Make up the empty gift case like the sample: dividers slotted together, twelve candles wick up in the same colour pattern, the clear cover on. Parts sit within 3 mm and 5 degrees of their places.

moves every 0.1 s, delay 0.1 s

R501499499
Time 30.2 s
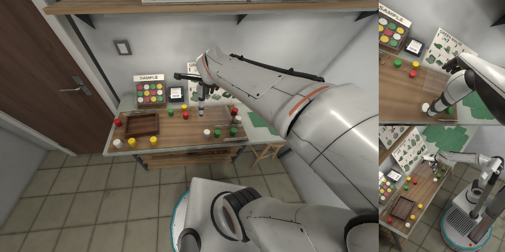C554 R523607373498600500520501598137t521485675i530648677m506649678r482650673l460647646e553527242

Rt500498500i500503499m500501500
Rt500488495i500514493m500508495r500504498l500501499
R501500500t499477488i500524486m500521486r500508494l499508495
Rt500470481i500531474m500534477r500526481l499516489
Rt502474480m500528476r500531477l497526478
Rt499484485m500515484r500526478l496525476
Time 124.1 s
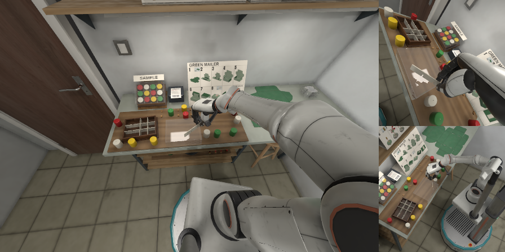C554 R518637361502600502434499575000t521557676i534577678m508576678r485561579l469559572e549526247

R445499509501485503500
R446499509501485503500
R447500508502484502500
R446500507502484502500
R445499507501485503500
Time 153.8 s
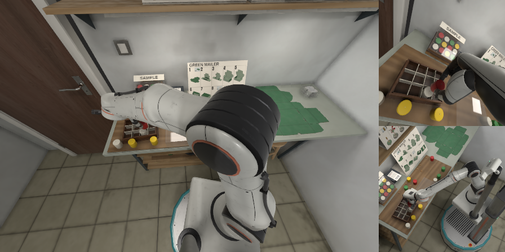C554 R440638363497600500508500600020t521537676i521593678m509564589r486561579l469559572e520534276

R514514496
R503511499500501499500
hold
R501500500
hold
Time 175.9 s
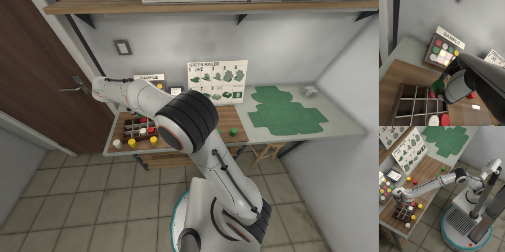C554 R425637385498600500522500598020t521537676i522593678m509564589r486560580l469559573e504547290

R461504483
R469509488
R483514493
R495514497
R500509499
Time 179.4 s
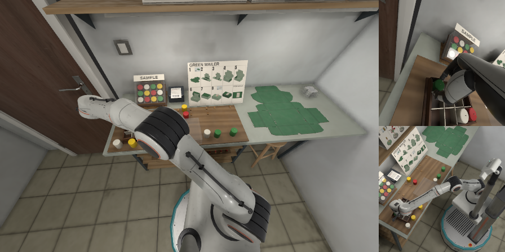C554 R408653378498600500522500598025t522534676i521596678m509564589r485560579l469559573e490559292

Rt499499500m499500510r500498509l500498504
Rm499500509r500499506l501497508
Rm500501505r500500504
Ri500499500m500500503r500500503l500500504
Rm500500503r500500503l501500503
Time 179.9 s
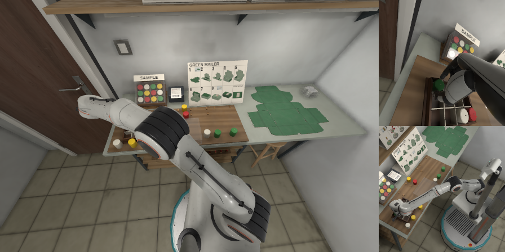C554 R408653378498600500522500598029t521532676i521601678m509563600r486557588l469556582e490559292

Rm500500503r500500503
Rm500500503r500500503
R501497499m500500503r500500503l501500501
R501488499
R503479501t500497500i500502500m500499502
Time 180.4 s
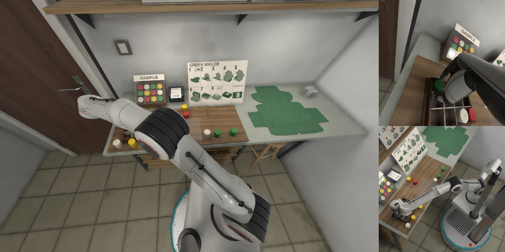C554 R408652378498600500522500598028t521533676i521601678m509563604r486557593l470556584e491559292

R517477507t500496500i500504500
R533484512500501500500
R544491517500502500500
R549496519500503500500
R551499519
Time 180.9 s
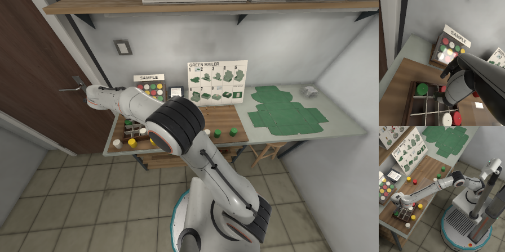C554 R422644384497600501523500597033t521529676i521605678m509562605r486557593l470556584e499551291

R552500520500502500500
R550499519500503500500
R550498519500503499500
R550497518500502499500
R550497517500502499500
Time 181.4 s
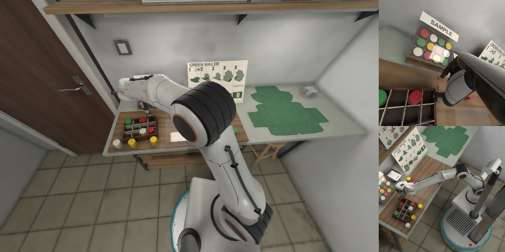C554 R449644395497600500527501596033t521529676i521605678m509562605r486557593l470556584e512543292

R550498518500503499500
R550498518
R550499518501502500500
R551500517501503500500
R551500517500503499500
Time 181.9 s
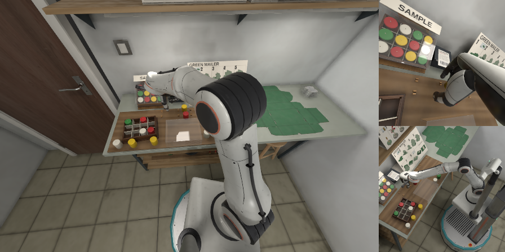C554 R476644405497600500531501595033t521529676i521605678m509562605r486557593l470556584e523539292

R547501517500502499500
R537503514
R525505509501501500500
R513503504501501499500
R507501501
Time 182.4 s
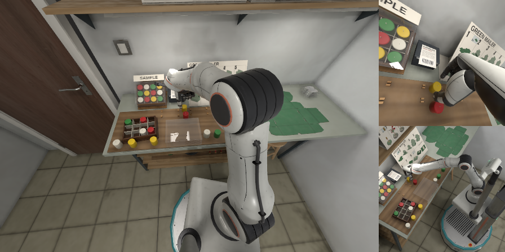C554 R495646412497600500534501594033t521529676i521605678m509562605r486557593l470556584e530538294

R502499500
hold
hold
hold
hold
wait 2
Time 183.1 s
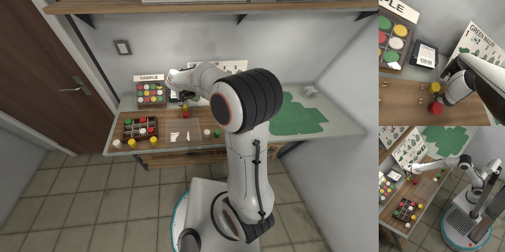C554 R496646413498600500534500594033t521529676i521605678m509562605r486557593l470556584e530538295

R500499498
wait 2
R501498499
R501500499
R502509500
R503519501499500501500
R502522500
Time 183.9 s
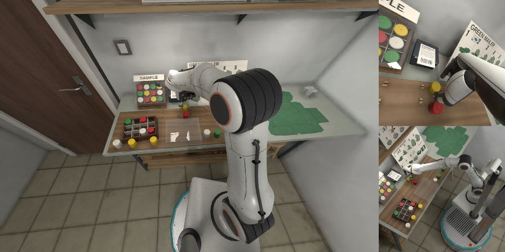C554 R496647413498600500534500594033t521529676i521605678m509562605r486557593l470556584e530538296

R501517499
R501508498
hold
hold
Rt500504500i500496500
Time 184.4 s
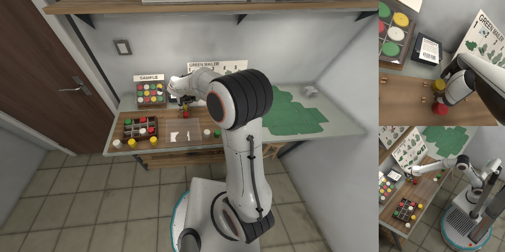C554 R497655413497600499534502594033t521529676i521605678m509562605r486557593l470556584e529540298

Rt500509500i500490500
Rt500513500i500487500
Rt500503500i500496499
Rt500503499i500495498m500500499r500500499l500500499
Rt501507498i501491497m500500496r500500496l500500497
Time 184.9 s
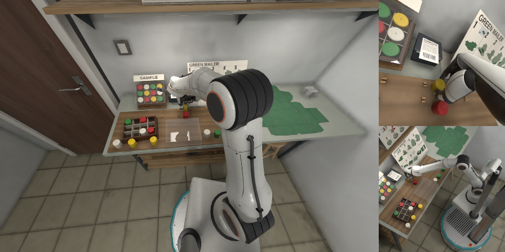C554 R497655413497600499534501594020t521538677i521596679m509562605r486557593l470556584e529540298

Rt501512497i501488497m500499495l501500496
Rm500500495r500500496l501501496
Ri501490498m500500495r500500496l501501496
Rm500500495r500500496
Rm500500496r500501496l500501497
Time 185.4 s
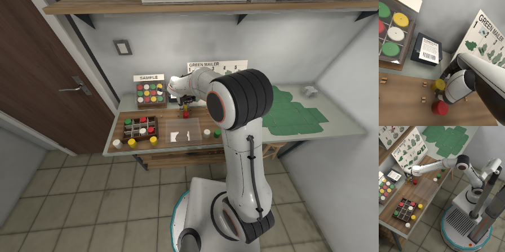C554 R497655413497600499534501594019t521538676i521594677m509562599r486557588l470557580e529540298

R501497499m500500496r500501496l500501497
R501487499m500500496r500501496l500501497
R499474499m500500496r499501496l500501497
R491463495m500501496l500501497
R480460490
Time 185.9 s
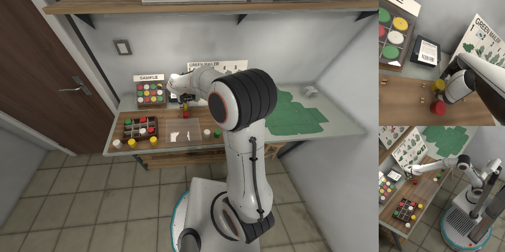C554 R497650412497600500534501594019t521538676i521594678m510562592r486558582l470558575e530539296

R467470484m500502498r500502498
R456483480
R450493478
R449496478
R450498478
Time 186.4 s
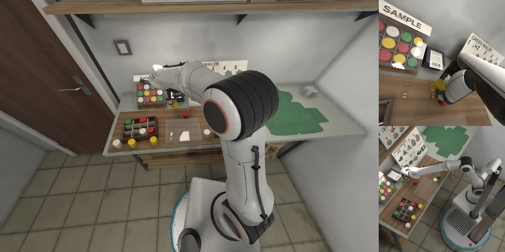C554 R477637405497600500534501594020t521538676i521594678m510564589r486560580l469559573e525537291

R450499477
R452499477
R451499476
R452499477
R451499477
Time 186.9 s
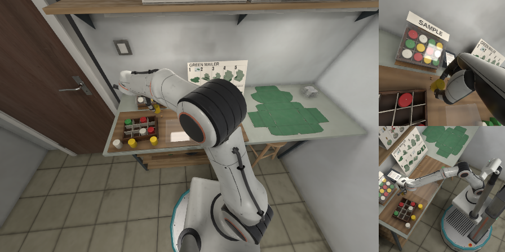C554 R450637393498600500534501594020t521538676i521594678m510564589r486560580l469559572e514541290

R450500478
R450502478
R457506481
R466510485
R482513492
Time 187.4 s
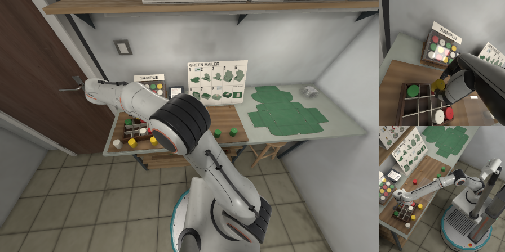C554 R424638382498600500534501594020t521538676i521594678m510564589r486560580l469559572e500550290

R496512497
R501508500
R501503500
hold
hold
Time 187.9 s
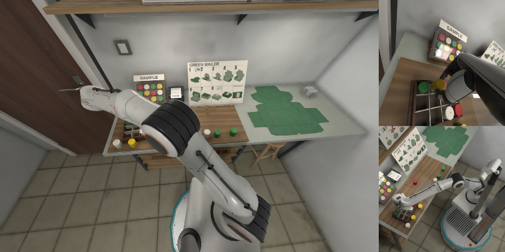C554 R419644380498600499534501594020t521538676i521594678m510564589r486560580l469559572e496553291

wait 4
R502499500
hold
hold
R501498499
R501499499
R501502499t499510498i502489498r499501500
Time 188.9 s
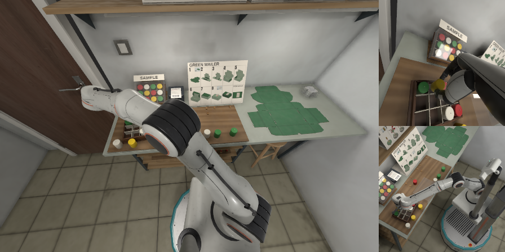C554 R419644380497600499534501594020t521538676i521594678m510564589r486560580l469559572e497553291

R502507499
R502512500
R501515501
R501514500
R501511499
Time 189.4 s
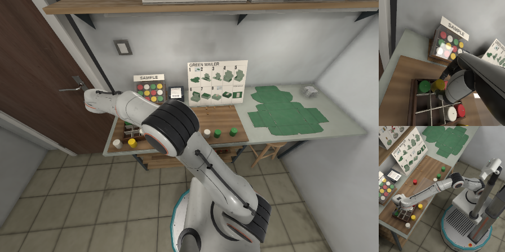C554 R419649381497600499534501594020t520538676i522594678m510564589r485561580l469559573e496554292

R501505499
hold
Rt502511498
hold
R501499499
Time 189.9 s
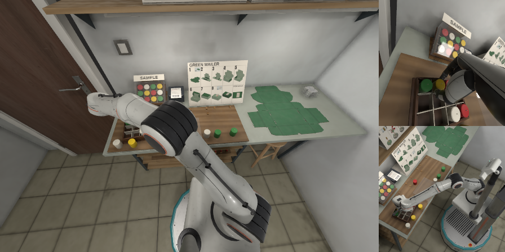C554 R419652381497600499534501594020t520538676i522594678m510564589r485561580l469559573e495555292

hold
hold
R500499499
hold
R500500499
Rt501508498i501492498
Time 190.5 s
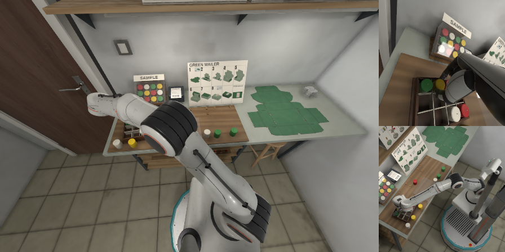C554 R419652380497600499534501594020t521538676i522594678m510564589r485561580l469559573e495555292

Rt500503499i500497499
R501499499t500499500i500501500
Rt500499500i500501500
Rt500498500i500502500
Rt500498500i500502500
Rt500497500i500504500
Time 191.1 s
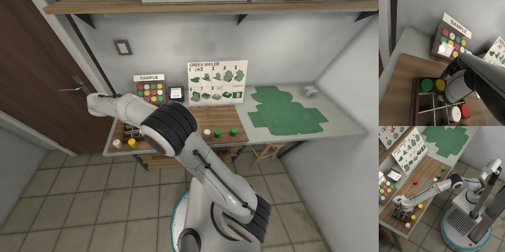C554 R419653380497600499534501594023t521536676i522596678m510564589r485561580l469559573e495555292

Ri500503500
Rt500499500
Rm500498507r500498505l501497503
Rt501499500m500497510l501497508
Rm499499512r501496506l500499506
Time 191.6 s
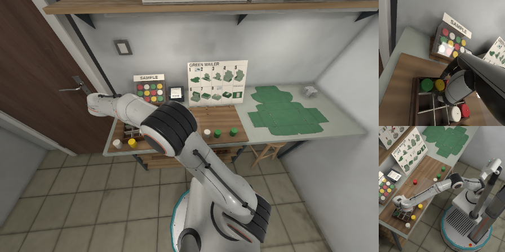C554 R419653380497600499534501594027t521534676i521600678m510563590r485560581l469558573e495555292

Rm499500509r500499507l500499504
Rm500500503r500499506l501500502
Rm500500503r500500506l501500502
R501497499m500501503r500500503l501500502
R501488499r500500503l500500502
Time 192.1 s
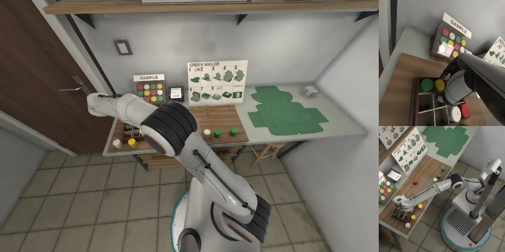C554 R419653380497600499534501594027t521533676i522600678m509561602r486557591l469556581e495555292

R503479497499501500500t500496500i500503500l500500503
R513477486500504500500t500495500i500504500
R525484474500508500500l501500502
R533490465500511500500
R538495462500512499500
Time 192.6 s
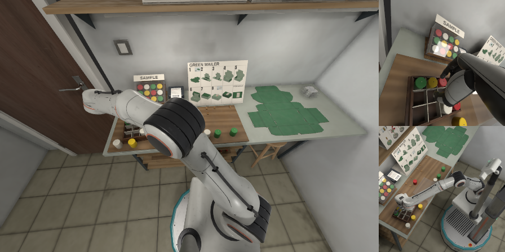C554 R424645375497600500540502592033t521529676i522604678m509562606r486557594l469556584e500549288

R539499461500512499500
R538500461500513499500
R537501462499513498500
R535502464499512498500
R529504471499509498500
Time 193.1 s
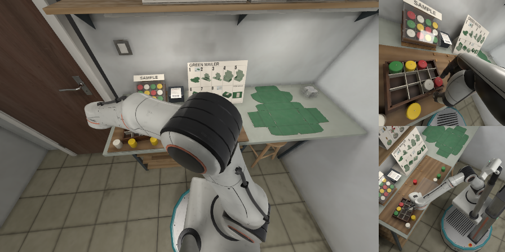C554 R443643355496600502559501581034t521528676i522604678m509562606r486557594l470556585e511537277

R521505480499507498500
R511504489
R505502496
R503501499499501499500
hold
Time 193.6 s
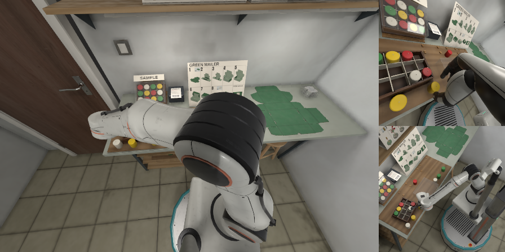C554 R452645346498600502567500574034t521528676i522604678m509562606r486557594l470556585e516535273

hold
hold
R501510500499500500500
R501521501
R501523502
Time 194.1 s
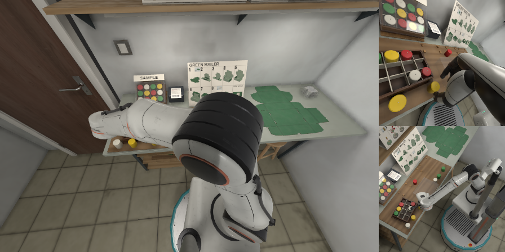C554 R452647346498600501568501574034t521528676i522604678m509562606r486557594l470556585e514535274

R501517501
R501509500
R502503499
hold
Rt500503501i500497500
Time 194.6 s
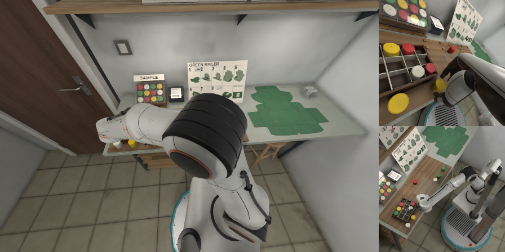C554 R453655346498600500568501573034t521528676i522604678m509562606r486557594l470556585e511537276

R500499500t500508501i500492500
Rt500512500i500488500
Rt500508500i500492500
Rt500504499i500496499m500500499r500500499l500500499
Rt501508498i501493498m500500495r500500496l500500497
